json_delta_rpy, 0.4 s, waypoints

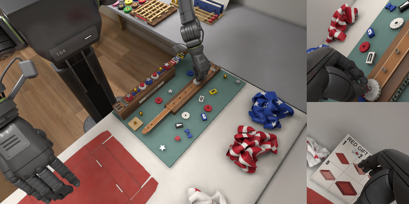R 570 -221 401, 0 0 -100, 100 0 0, 81, tips 13 -10 103, 18 89 104, 3 89 105, -11 90 102, -24 88 86. L 456 342 72, 0 1 -100, -97 25 0, 0, tips 14 -36 103, 19 -45 105, 5 -44 103, -8 -34 54, -18 -33 48. Base. Camera 772 -135 723, -46 31 -83, 67 74 -9

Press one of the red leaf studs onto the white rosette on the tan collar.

{"right": {"position": {"x": 1.2, "y": 0.5, "z": -0.5}}, "left": {"position": {"x": 0.0, "y": 0.6, "z": 0.2}, "rotation": {"roll": 0.0, "pitch": 0.3, "yaw": 0.0}, "thumb": {"thumb_x": 0.0, "thumb_y": -2.1, "thumb_z": -1.0}, "index": {"index_x": 0.0, "index_y": 1.2, "index_z": -0.9}, "middle": {"middle_x": 0.0, "middle_y": 0.1, "middle_z": 0.8}, "ring": {"ring_x": -0.1, "ring_y": -0.1, "ring_z": -2.0}, "little": {"little_x": 0.7, "little_y": -0.3, "little_z": -1.9}}, "base": {"forward": -0.1, "left": 0.0, "turn_left": 0.0}}
